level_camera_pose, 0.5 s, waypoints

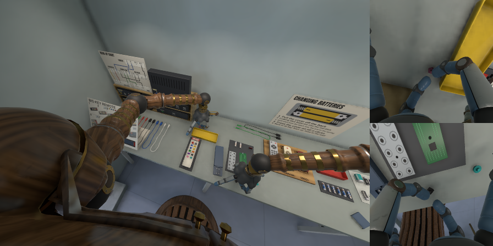R 325 802 189, 0 100 0, 17 0 -99, 16, tips 0 -18 162, 146 0 157, 0 18 163, -146 0 158. L 126 814 617, 0 100 0, 68 0 -74, 11, tips 0 15 163, 146 0 158, 0 -15 163, -146 0 157. Base. Head 20 52. Camera 840, 0 79 62, 100 0 0
R581700297500600500517500401016t500500500i500500500m500500500r500500500 L531704404500600500568500426011t500500500i500500500m500500500r500500500 B500500500 E500500

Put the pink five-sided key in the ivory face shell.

Ri499500501r501500500 L532707404500600500567500426011r499500499 E499500
